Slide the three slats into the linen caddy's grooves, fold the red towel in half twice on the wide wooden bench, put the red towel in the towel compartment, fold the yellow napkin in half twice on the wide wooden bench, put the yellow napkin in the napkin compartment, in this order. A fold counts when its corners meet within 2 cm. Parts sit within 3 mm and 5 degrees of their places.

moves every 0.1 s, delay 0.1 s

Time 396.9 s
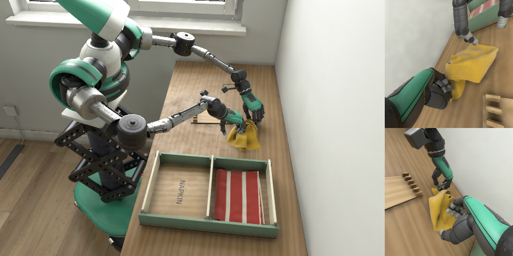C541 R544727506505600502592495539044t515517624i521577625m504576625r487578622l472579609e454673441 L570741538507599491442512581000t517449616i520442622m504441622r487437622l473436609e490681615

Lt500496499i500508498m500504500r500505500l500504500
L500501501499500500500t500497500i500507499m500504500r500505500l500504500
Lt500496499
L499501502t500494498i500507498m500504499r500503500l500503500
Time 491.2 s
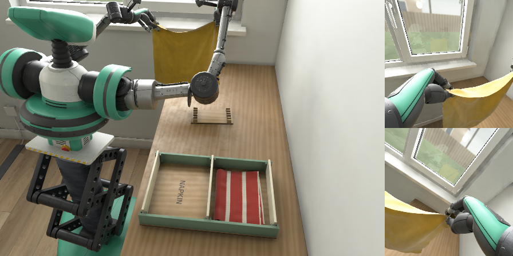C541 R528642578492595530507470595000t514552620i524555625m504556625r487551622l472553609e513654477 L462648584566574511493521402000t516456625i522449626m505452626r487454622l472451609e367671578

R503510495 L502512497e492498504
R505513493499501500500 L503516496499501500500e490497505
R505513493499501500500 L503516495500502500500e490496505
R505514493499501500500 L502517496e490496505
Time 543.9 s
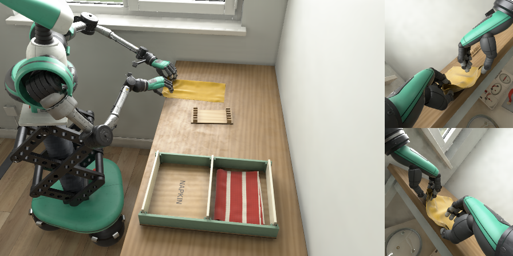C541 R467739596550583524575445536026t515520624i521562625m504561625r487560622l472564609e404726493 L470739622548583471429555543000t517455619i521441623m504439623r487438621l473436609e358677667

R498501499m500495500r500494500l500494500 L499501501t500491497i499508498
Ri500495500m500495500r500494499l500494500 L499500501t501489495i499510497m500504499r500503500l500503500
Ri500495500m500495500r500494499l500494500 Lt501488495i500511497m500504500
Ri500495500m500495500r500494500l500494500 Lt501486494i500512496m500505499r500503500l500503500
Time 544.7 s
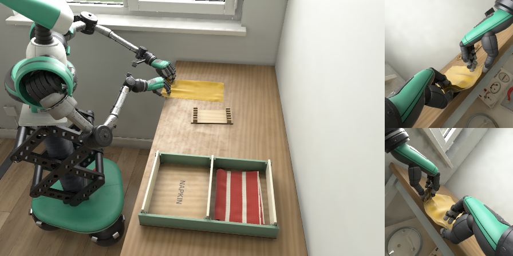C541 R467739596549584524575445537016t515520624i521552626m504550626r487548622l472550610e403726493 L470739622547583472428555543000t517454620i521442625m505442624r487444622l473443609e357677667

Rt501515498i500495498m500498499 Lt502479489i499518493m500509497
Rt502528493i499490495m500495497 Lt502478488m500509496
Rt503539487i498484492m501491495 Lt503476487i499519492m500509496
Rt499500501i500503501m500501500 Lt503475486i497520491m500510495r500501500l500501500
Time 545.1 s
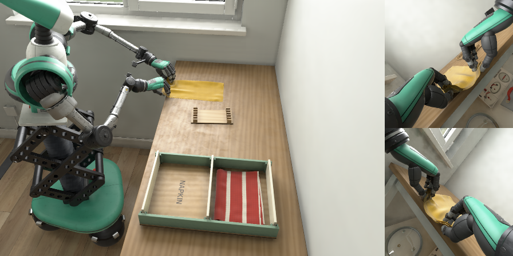C541 R467739596549584524575445537000t516532623i521547624m504546624r487547622l473549610e403726493 L470739622547583472428555543000t517454620i522442625m504443625r487447621l473445609e357677667

Rt501515496i499494498m501497499 Lt503474485i498521491
Rt503531488i498485493m501492496 Lt505473484m501511495r500501500
Rt505539480i498479489m501489494 Lt506472484i503522490l500501500
R500499499i498478489 L500499500i501523490r500501500
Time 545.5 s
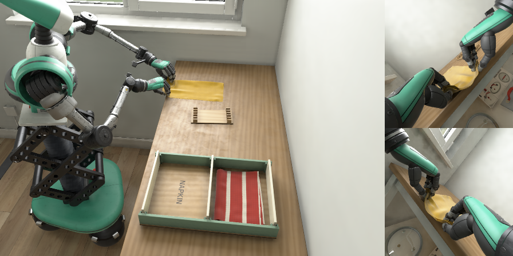C541 R467739596549584524575445537000t516534624i521548625m505546625r487547622l473549610e403726493 L470739622547583472428555543000t515453620i519442625m504444625r487448622l472446609e357677667

R500497499t504539480 L500497500
R500494499500500501500i497477488 L500493500501500501500m500511495r500501500l500501500
R500489500i497477488 L500489500
R500484500499500501500t505540479 L501485500501500501500t503472483m501512495r500501500
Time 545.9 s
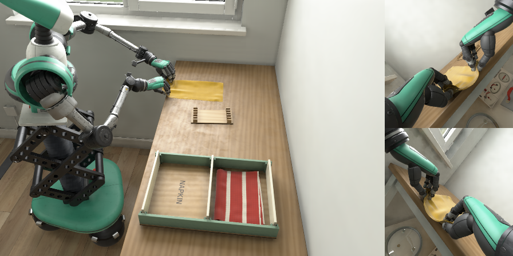C541 R467736596549584524576446537000t516534624i521548625m505546625r487547622l473549610e404726493 L470737622547584472428554543000t517452620i523442626m503444625r487449622l472447609e358675667

R501479500499500502500e509495503 L501481500501500502500
R501476500499500502500 L501476500501500502500
R501474499499500502500 L501473500501501502500i496524489l500501500
R500473499499500502500 L500472500501501502500
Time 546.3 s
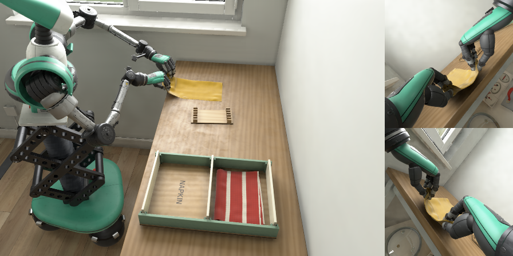C541 R467728595547585523577448537000t517534624i522548625m505546625r487547622l473549610e407724495 L470729622545585473427552544000t517452621i523442626m505444625r487449622l472447609e358666668

R500471500499500502500 L501472500501500502500
R500471500499500502500 L501472500501500502500
R501472500499500502500e512490509 L500471500502500502500
R501472500499500502500e515487508 L499471499502500502500
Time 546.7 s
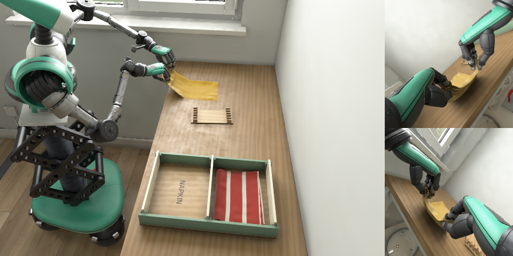C541 R467715595544587521578451538000t517534624i522549625m505546625r487547622l473549610e411721499 L470715623542587475426549545000t517452621i522442626m504445625r487450622l472448609e358654668

R501471500499500502500e519484506 L500471499501500502500
R500472500499500502500e519482506 L500472499501500502500
R500472500499500502500e517482507 L500472499501500502500
R499471501499500502500e518480507 L500471500501500502500
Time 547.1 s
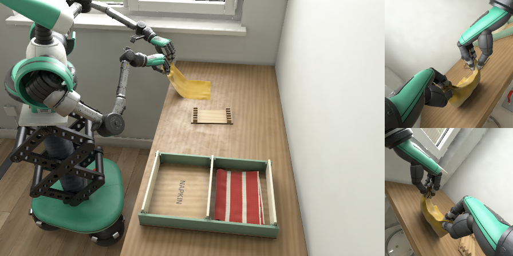C541 R467704595542589520580454539000t517535624i522549625m505546625r487547622l473549610e419714502 L470704622540588476424547546000t517452621i522442626m504445625r487450622l472448609e357642666

R498471501499500502500e518479508 L499472500502500502500r500501500
R498471501499500502500e515480508 L500472500502500502500
R498471500499500502500e515478507 L499472500501500502500
R498471500499500502500e517475504 L498471500501500502500
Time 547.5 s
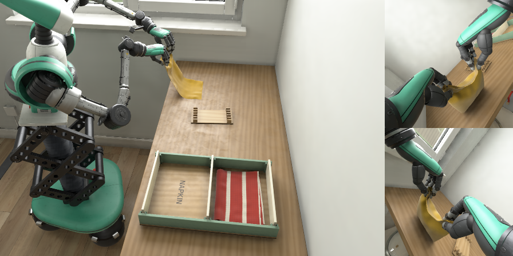C541 R467692596539590519581457539000t517535624i522549625m505546625r487547622l473549610e426704505 L470692623538590478423544546000t517452621i522442626m504444625r487450622l472448609e356635663

R497472500499500502500e517473503 L497472500501501502500
R497472500499500502500e515472503 L497472499501501502500
R496472500499500502500e514471503 L496472499501500502500e494494499
R495472500499500502500e512471502 L495472499
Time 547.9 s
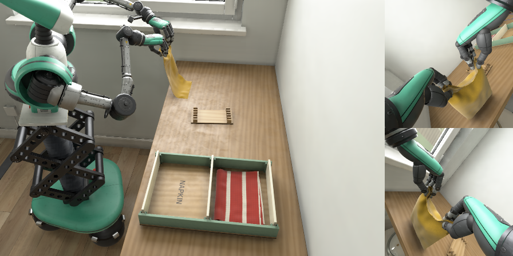C541 R466680596537591518582459540000t517535624i522549625m505546625r487547622l473549610e433692507 L468680622535591479422541548000t517452621i522442626m504444625r487450621l472448609e353631662

R495473500e511471502 L495473500501500501500m500512494e493497500
R494473500500500501500e510471501 L495473500501500502500e494498500
R494475500500500502500e508472501 L494475500
R495478500e506474501 L494477500501500501500t504472483e495500501
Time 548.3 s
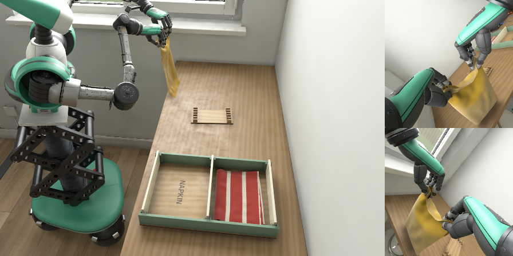C541 R463667596534592517583462540000t517535624i522549625m505546625r487547622l473549610e437680507 L466668622533592480421538548000t516452621i522442626m503445625r487450621l472448609e350629662

R496482500499500501500 L495481500
R497487500e503484500 L496487501
R498491501 L498490501e499502501
R500495500e502491497 L499495500
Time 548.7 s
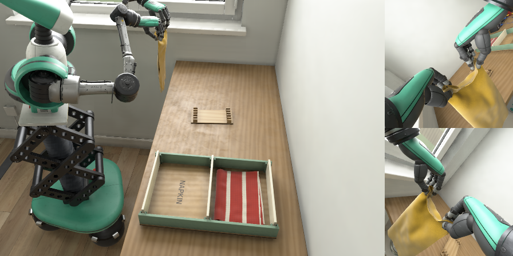C541 R461661596534593516584463540000t517535624i522549625m505546625r487547622l473549610e438673508 L464661623532593481421538548000t516452621i522442626m503445625r487450621l472448609e349630662

L500498500
hold
hold
hold
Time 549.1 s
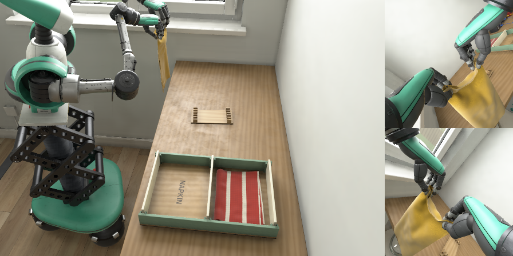C541 R461661596533593516584463540000t517535624i522549625m505546625r487547622l473549610e439671507 L464661623532593481421538548000t516452621i522442626m503445625r487450621l472448609e349630663

hold
hold
hold
hold
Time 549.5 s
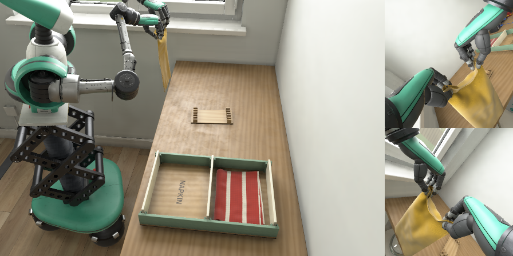C541 R462661596533593516584463540000t517535624i522549625m505546625r487547622l473549610e439671507 L464661623532593481421538548000t516452621i522442626m503445625r487450621l472448609e349630663

hold
hold
hold
hold
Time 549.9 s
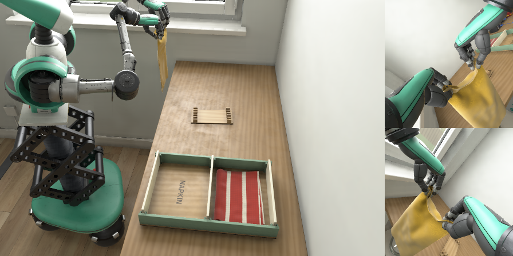C541 R462661596533593516584463540000t517535624i522549625m505546625r487547622l473549610e439671507 L464661623532593481421538548000t516452621i522442626m503445625r487450621l472448609e349630663

hold
hold
hold
hold
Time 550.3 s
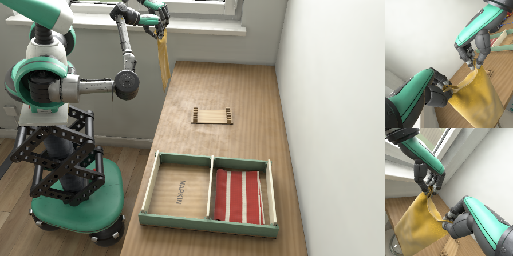C541 R462661596533593516584463540000t517535624i522549625m505546625r487547622l473549610e439671507 L464661623532593481421538548000t516452621i522442626m503445625r487450621l472448609e349630663

R499499500e501496499 L500500500500501501500e502504502
R498499500500501500500 L501500500
R497499501500503500500e501491500 L502500500500502500500
R496500502500504500500e501488501 L504499499500503499500e506506502
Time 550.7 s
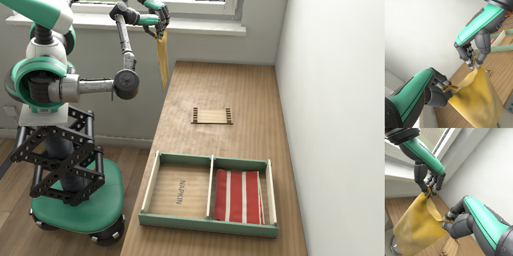C541 R461661596534593516584463539000t517535624i522549625m505546625r487547622l473549610e439669507 L465661623531593480421537549000t516452621i522442626m503445625r487450621l472448609e350631663

R495499502500505500500 L505499498500504499500
R494500502500505500500e500489504 L505500498500504500500e510506501
R494499502500505500500 L505499498500504500500
R495499502500505500500e499488505 L505500498500504500500
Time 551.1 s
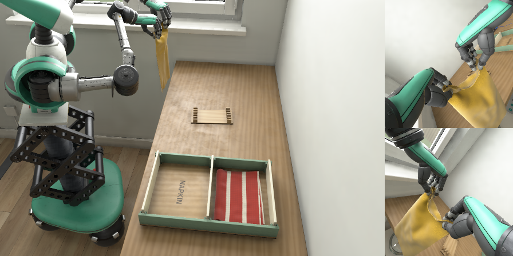C541 R459661597535593513587463532000t517535624i522549625m505546625r487547622l473549610e439665509 L467661622530593478424537554000t516452621i522442626m503445625r487450621l472448609e354634663

R495499503500505500500 L505499498500505500500e510505500
R495499502500506500500t504539479e498488506 L505500498500505500500
R494500502500506500500 L505500498500504500500
R494500503500505500500e498489506 L505499497500504500500
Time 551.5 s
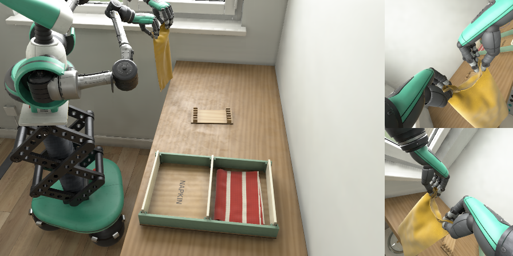C541 R456661598536593510589463525000t517535624i522549625m505546625r487547622l473549610e438660511 L469661621528593476428537559000t516452621i522442626m503445625r487450621l472448609e358635663

R495499503500505501500 L505499497500504500500
R496499502500504501500e498488505 L504500498500503500500
R497500501500503500500 L503501500500502500500
R498500500e499491500
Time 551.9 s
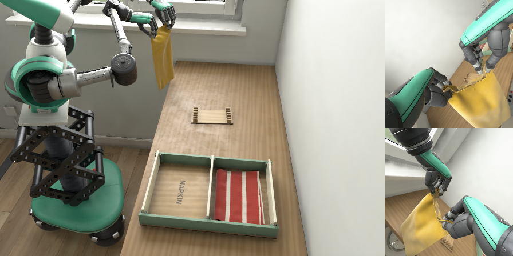C541 R455661599536593508591463520000t516535624i522549625m505547625r487547622l473549610e437656513 L471661620527593475431537562000t516452621i522442626m503445625r487450621l472448609e361636662

L501499500500501499500
hold
L500500500500500500500
hold
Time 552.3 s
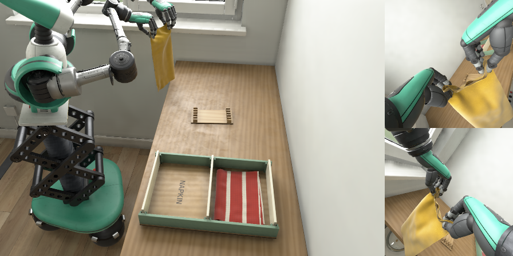C541 R454661599536593508591463519000t516535624i522549625m505547625r487547622l473549610e437654513 L471661620527593475432537563000t516452621i522442626m503445625r487450621l472448609e361636662

hold
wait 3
L499500500
R500500499500499500500e501493496 L498500500500499500500
R500500498500498500500 L496500501500498500500
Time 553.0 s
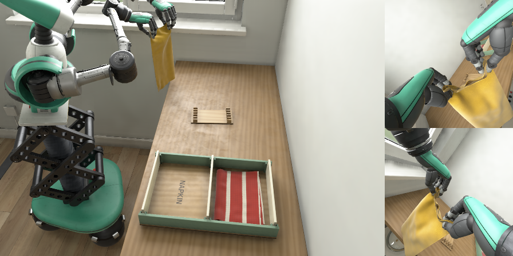C541 R455661599536593508591463519000t516535624i522549625m505547625r487547622l473549610e437653512 L471661620527593475432537563000t516452621i522442626m503445625r487450621l472448609e361636662

R501499498500496500500e501493491 L494500501500497500500
R501498498500494500500 L492498502500496500500
R501500497500494500500e502494486 L490500502500495500500
R502502496500494500500 L489502502500495500500
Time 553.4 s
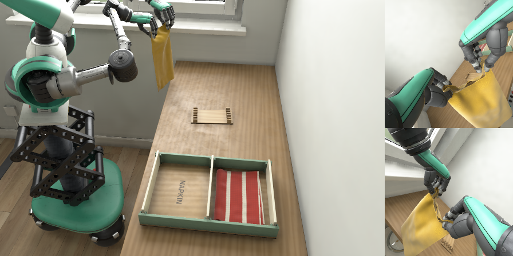C541 R455661598536593510589463526000t516535624i522549625m505547625r487547622l473549610e438651507 L468661621529593476428537558000t516452621i522442626m503445625r487450621l472448609e356636664

R503499497500494500500e502495486 L490500503501495500500
R503500498500493501500 L491500503501495500500
R502500498500493500500 L490499502500496500500
R502501497500493500500 L488500502500495501500e488508504
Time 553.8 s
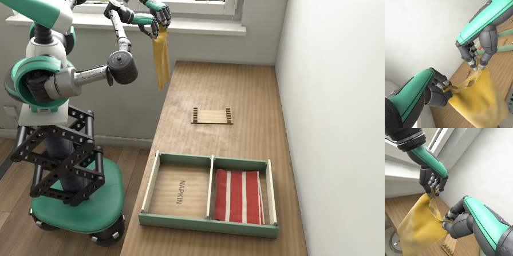C541 R456661597534593514587463534000t516535624i522549625m505547625r487547622l473549610e439650502 L464662622531593479424537554000t516452621i522442626m503445625r487450621l472448609e350636665

R502503497500494500500e503504489 L488503502500495500500
R502509498500496500500 L492509502500496500500
R501513500500497500500 L496513501e495511505
R505514499 L503515500
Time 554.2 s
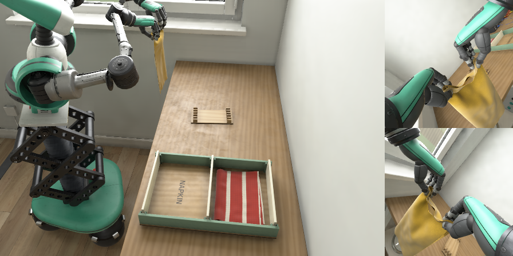C541 R457665596533593516584463541000t516535624i522549625m505547625r487547622l473549610e440653498 L460665623532593481421537549000t516452621i522442626m503445625r487450621l472448609e346641667

R511510498 L510512500
R516507498500500501500e502513497 L516506498
R519503497 L518501497500499501500
R520501497 L519500497
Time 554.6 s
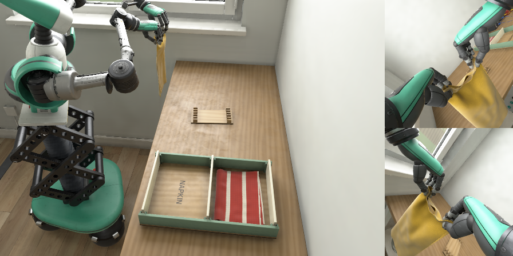C541 R463668596532593516584464541000t516535624i522549625m505547625r487547622l473549610e441657496 L466668623531593481420536548000t516452621i522442626m503445625r487450621l472448609e352640666

R519499497 L519499497501500500500
R518500498 L518500498
R519500498500500501500 L518500498
R520500498 L519500498
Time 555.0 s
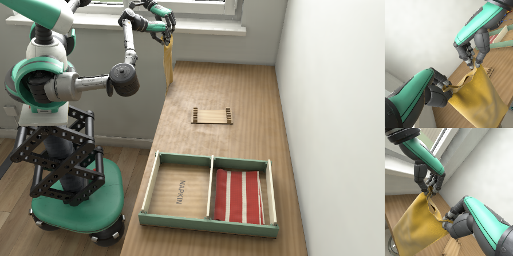C541 R471668595532593516584464541000t516535624i522549625m505547625r487547622l473549610e441658495 L473668622530594482420535549000t516452621i522442626m503445625r487450621l472448609e360638663

R519500498 L520500498
R518500498500500500500 L520499498500500500500
R518500498 L519499497501500501500
R518501498 L519501497
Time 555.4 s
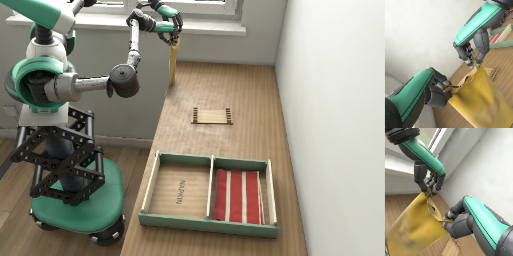C541 R479668594531594515584465541000t516536624i522549625m505547625r487547622l473549610e441658495 L482668621530594481420535549000t516452621i522442626m503445625r487450621l472448609e368637660

R518503497500500500500 L519502498
R519505497 L518505498
R518506497 L517507498
R517508498e500501499 L516509498
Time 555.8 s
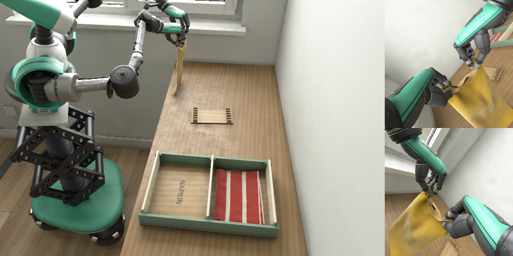C541 R488670593531594515584466541000t516536624i522549625m505547625r487547622l473549610e441660494 L491671620529594482420534549000t516452621i522442626m503445625r487450621l472448609e376638656

R516510498500500500500 L515510498
R514511498 L514511498
R512514498 L513513498
R511515498 L512514499
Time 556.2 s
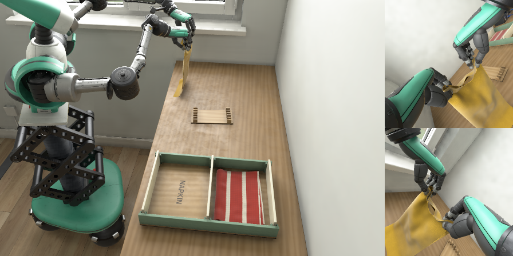C541 R494675593531594515584466541000t516536624i522549625m505547625r487547622l473549610e441662494 L496675620529594482420534549000t516452621i522442626m503445625r487450621l472448609e382640653

R510514499 L510515499
R508512500500500499500 L508513500500499499500
R506510500 L506510500
R504506499 L504507500500500499500
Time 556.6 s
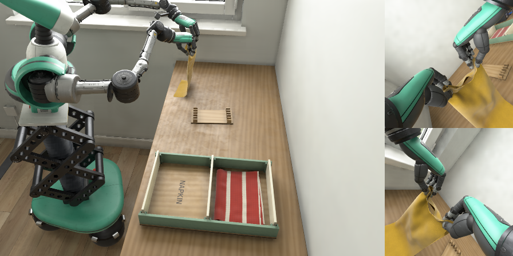C541 R498681592531594515584465541000t516536624i522549625m505547625r487547622l473549610e441665494 L501681619530594482420535548000t516452621i522442626m503445625r487450621l472448609e385643651

R502504499 L502504499
hold
hold
hold
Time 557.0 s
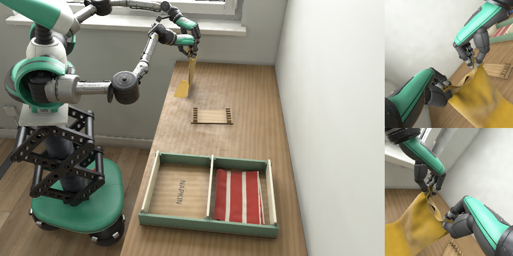C541 R499682592531594515584465541000t516536624i522549625m505547625r487547622l473549610e441665494 L502683619530594482420535549000t516452621i522442626m503445625r487450621l472448609e386644651

hold
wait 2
L499499501
hold
hold
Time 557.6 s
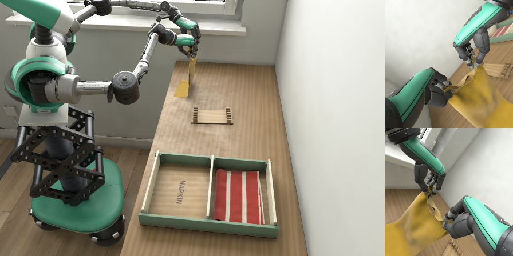C541 R499682592531594515584465541000t516536624i522549625m505547625r487547622l473549610e441665494 L502683620530594482420535549000t516452621i522442626m503445625r487450621l472448609e386644651

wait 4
R501500500 L501500499
R502501499500501500500 L502501499
R503504499 L505504499499501500500
R504506499500501499500 L507506498499502500500
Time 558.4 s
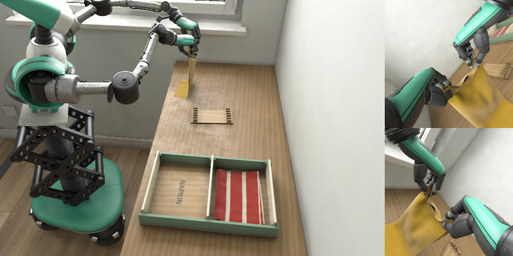C541 R500683592531594515585465540000t516536624i522549625m505547625r487547622l473549610e441666494 L503683619530594481420535549000t516452621i522442626m503445625r487450621l472448609e387645650

R506508498501502499500 L509508498500502500500
R508509497 L510509498500502499500
R509510497500502500500 L511511498500502499500
R509510498500503499500 L512511498500502499500
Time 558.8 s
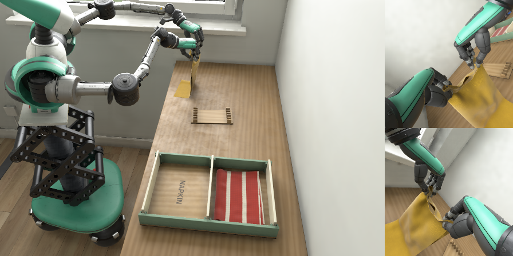C541 R503687591533593515585464538000t516536624i522549625m505547625r487547622l473549610e441668494 L507688618530593480422536551000t516452621i522442626m503445625r487450621l472448609e392650647

R509509499500503499500 L513510498500502499500
R510509498500502499500 L512510498500502499500
R510511497501502499500e500501501 L511510497499502499500
R510513497501503499500 L510511497499502499500
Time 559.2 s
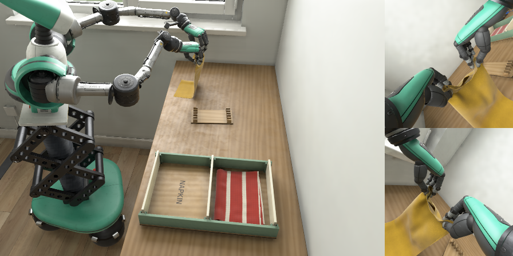C541 R508693590535593514586463534000t516536624i522549625m505547625r487547622l473549610e441669495 L513693617530593478425537554000t516452621i522442626m503445625r487450621l472448609e398655641

R508513497 L509512497500502499500
R506514498500502499500 L508514498500502499500
R505513498500502498500 L508514498499502498500i498525489
R504513499501502498500 L507514498499502498500
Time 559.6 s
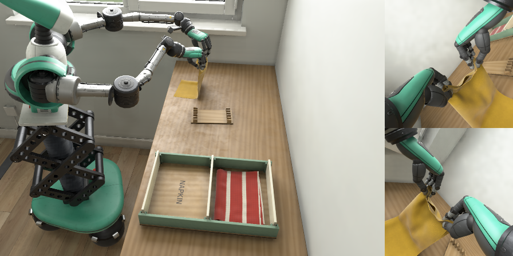C541 R511698589537592513587461531000t516536624i522549625m505547625r487547622l473549610e440671496 L517699616531592476427539556000t516452621i521442626m503445625r487450621l472448609e403660635

R503514499501501498500 L505514499499501498500
R501516499501501497500 L502515500499501498500t505471482
R499516499501501497500 L499515501498500498500
R497515500501500498500 L497516501498500498500
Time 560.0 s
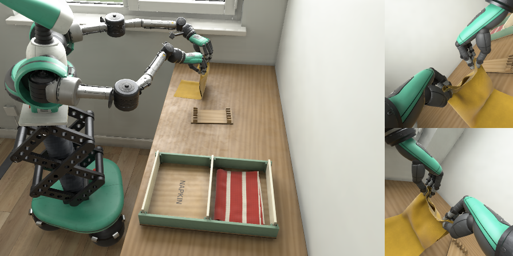C541 R512705589540591514586458529000t516536624i522549625m505547625r487547622l473549610e440676495 L518705616533591474429542556000t516452621i521442626m503445625r487450621l472448609e404665632

R495515501501500498500 L496515501498500498500
R494515501500500497500 L495514501499500498500
R493515500500500497500e499506497 L493514501499500498500
R492514501501500498500 L492513502498500498500
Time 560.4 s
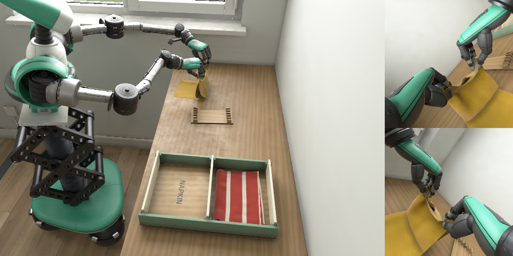C541 R509712589544589515584454529000t516536624i522549625m505547625r487547622l473549610e439679494 L515712617536589472430546555000t516452621i521442626m503445625r487450621l472448609e401669637

R490513502501500498500 L491513503498500498500
R489513502501500498500 L490514503
R489513502501500498500 L489514503499500498500
R490513502500500498500 L489513502498500498500
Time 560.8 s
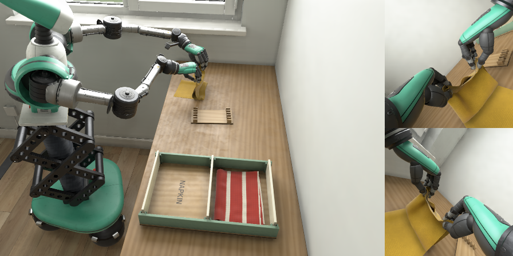C541 R505717590546587516583451528000t516536624i522549625m505547625r487547622l473549610e438683493 L512717618538588471431548554000t516452621i521442626m503445625r487450621l472448609e396673643

R489512503500500498500 L489512503
R489512503501500498500 L489511503498501499500
R489511503501500498500 L489511502498501498500
R488511502501500498500 L488512502498500498500
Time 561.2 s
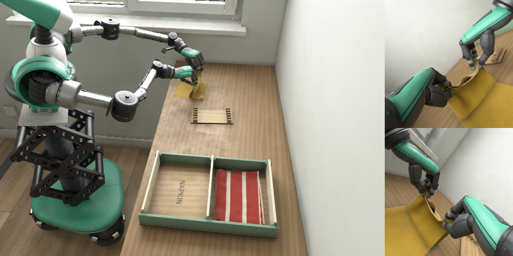C541 R501722591548586517581449528000t516536624i522549625m505547625r487547622l473549610e437687493 L507722619540586468433551553000t516452621i521442626m503445625r487450621l472448609e392677647

R488512503500500498500 L488512503499500498500
R488512503500500498500e498505501 L488510503499500498500
R488512503501500498500 L488511503498500498500
R489510502501500498500 L488511503
